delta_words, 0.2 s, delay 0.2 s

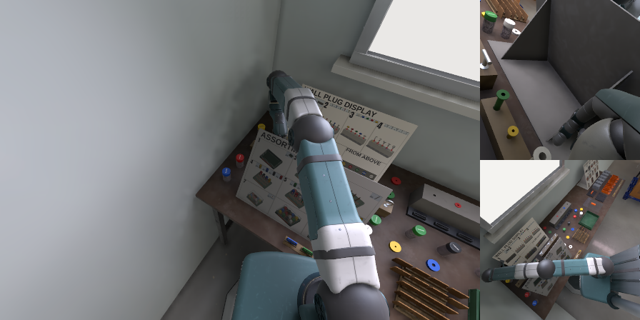R 168 674 566, 13 99 -1, -8 0 -100, 17, tips 15 24 124, 16 69 126, 6 44 74. Base. Camera 789, 0 82 58, 100 0 0

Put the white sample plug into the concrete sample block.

R right 3 down 23 near 7 tipaway 0 open 1t500499500i500500500m500500499 B500500500
